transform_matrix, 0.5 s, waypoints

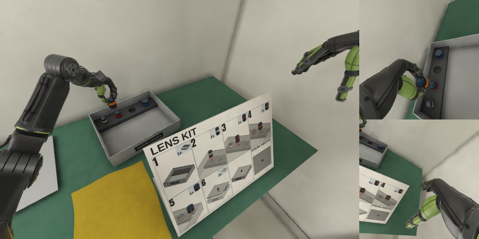R 397 -350 337, 1 1 -100, 97 25 1, 96, tips 15 -12 123, 21 106 124, 4 106 125, -13 107 122, -28 104 102. L 606 289 132, -1 1 -100, -97 24 1, 28, tips 15 -26 124, 24 -68 125, 6 -69 125, -10 -42 56, -22 -42 51. Base. Camera 102 -3 530, 68 -2 -73, -3 -100 0
right matrix: -0.253 0.967 0.011 0.397 0.967 0.253 0.010 -0.350 0.007 0.014 -1.000 0.337; gripper: 0.096; thumb: 0.015 -0.012 0.123; index: 0.021 0.106 0.124; middle: 0.004 0.106 0.125; ring: -0.013 0.107 0.122; little: -0.028 0.104 0.102
left matrix: -0.242 -0.970 -0.007 0.606 -0.970 0.242 0.010 0.289 -0.008 0.009 -1.000 0.132; gripper: 0.028; thumb: 0.015 -0.026 0.124; index: 0.024 -0.068 0.125; middle: 0.006 -0.069 0.125; ring: -0.010 -0.042 0.056; little: -0.022 -0.042 0.051
base: 0.000 0.000 0.000

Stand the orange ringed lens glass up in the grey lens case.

right matrix: -0.253 0.967 0.012 0.396 0.967 0.253 0.010 -0.351 0.007 0.014 -1.000 0.337
left matrix: -0.412 -0.911 -0.005 0.648 -0.911 0.412 0.013 0.225 -0.010 0.010 -1.000 0.103; gripper: 0.013; thumb: 0.016 -0.044 0.119; index: 0.022 -0.058 0.123; middle: 0.006 -0.060 0.122; ring: -0.011 -0.042 0.057; little: -0.021 -0.042 0.051
